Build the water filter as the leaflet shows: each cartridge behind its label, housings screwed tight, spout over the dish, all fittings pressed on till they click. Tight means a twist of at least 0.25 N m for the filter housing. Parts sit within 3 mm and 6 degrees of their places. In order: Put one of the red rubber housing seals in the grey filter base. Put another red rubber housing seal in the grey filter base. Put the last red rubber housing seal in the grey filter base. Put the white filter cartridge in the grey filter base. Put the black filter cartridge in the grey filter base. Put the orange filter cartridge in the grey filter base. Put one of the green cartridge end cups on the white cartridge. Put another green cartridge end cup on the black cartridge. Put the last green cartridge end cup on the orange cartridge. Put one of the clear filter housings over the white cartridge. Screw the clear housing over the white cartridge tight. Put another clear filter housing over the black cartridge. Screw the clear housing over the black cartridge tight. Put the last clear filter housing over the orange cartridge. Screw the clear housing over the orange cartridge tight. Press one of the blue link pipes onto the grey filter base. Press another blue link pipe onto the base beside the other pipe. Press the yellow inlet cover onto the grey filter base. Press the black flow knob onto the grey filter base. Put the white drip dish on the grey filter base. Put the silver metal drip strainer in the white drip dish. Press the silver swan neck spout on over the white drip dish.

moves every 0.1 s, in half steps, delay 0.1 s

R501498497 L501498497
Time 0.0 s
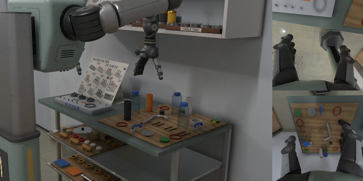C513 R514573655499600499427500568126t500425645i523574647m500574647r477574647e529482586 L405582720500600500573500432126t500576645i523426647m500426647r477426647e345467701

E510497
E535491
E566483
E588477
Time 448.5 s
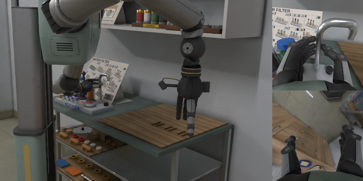C513 R538580493499600500503500600126t500425645i523574647m500574647r477574647e492478445 L440610757567500574574500433012t500518644i523488646m500488646r477489646e417581640

L497510500
L498510499
L498510499
L498510499
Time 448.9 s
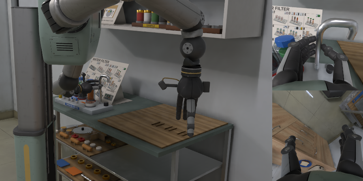C513 R538580493499600500503500600126t500425645i523574647m500574647r477574647e492478445 L440612758567500574574500433012t500518644i523488646m500488646r477489646e416581641

L497510500
L497508500
hold
hold
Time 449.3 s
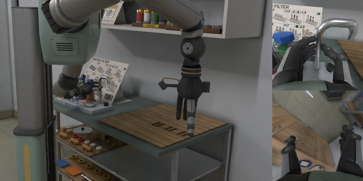C513 R538580493499600500503500600126t500425645i523574647m500574647r477574647e492478445 L440614757567500574574500433012t500518644i523488646m500488646r477488646e416580642

L498500499t500485494i500508497m500509496r500509496
Lt500494498i500503499m500503499r500503499
Lt500501500i500499500m500499500r500499500
hold
Li500499500m500499500r500499500
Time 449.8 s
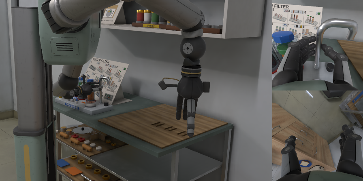C513 R538580493499600500503500600126t500425645i523574647m500574647r477574647e492478446 L440615757567500574574500433015t500519645i523487646m500487647r477487646e416580642

Lt500501500i500499500m500499500
Lt500502500i500497500m500497500r500498500
Lt500507500i500492500m500492500r500491500
Lt500510500i500489500m500489500r500488500
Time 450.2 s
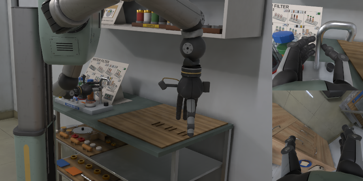C513 R538580493499600500503500600126t500425645i523574647m500574647r477574647e492478445 L440615757567500574574500433018t500521645i523485646m500485647r477486646e416580642

Lt500508500
Lm500494500
hold
Lt500500501
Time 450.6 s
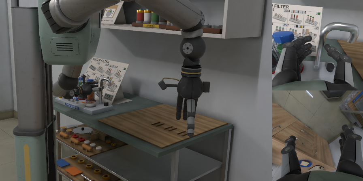C513 R538580493499600500503500600126t500425645i523574647m500574647r477574647e492478445 L440615757567500574574500433036t500529645i523475646m500475647r477475646e416580642

Lt500499500
Lt500498500
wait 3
Le480492490
L499498502e460486481
Le452482478
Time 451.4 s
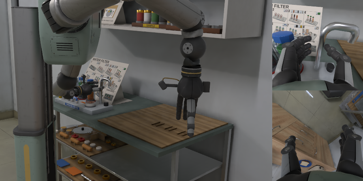C513 R538580493499600500503500600126t500425645i523574647m500574647r477574647e492478445 L440615758567500574574500433036t500528645i523475646m500474647r477474646e414580642

Le454482482
Le456480485
Le458478489
Le457476494
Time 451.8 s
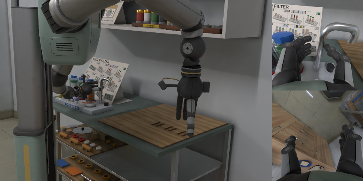C513 R538580493499600500503500600126t500425645i523574647m500574647r477574647e492478446 L440614758567500574574500433036t500528645i523475646m500474647r477474646e404575638

Le460476498
Le462476502
L500500500e464474506
Le467474511
